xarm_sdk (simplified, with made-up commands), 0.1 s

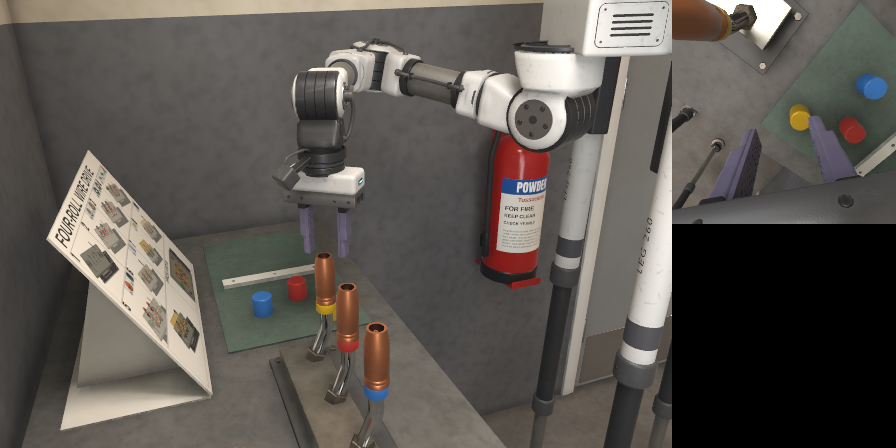R 594 131 154, 0 0 -100, 95 -31 0, 44. Base. Camera 534 868 494, 5 -92 -38, -100 -5 -3
arm.set_servo_cartesian([593.6, 131.1, 153.8, -179.8, -0.1, 72.1])
arm.set_gripper_position(343)
base.move(0.0, 0.0, 0.0)

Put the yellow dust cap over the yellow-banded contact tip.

arm.set_servo_cartesian([595.5, 101.3, 108.8, -179.8, 0.1, 72.1])
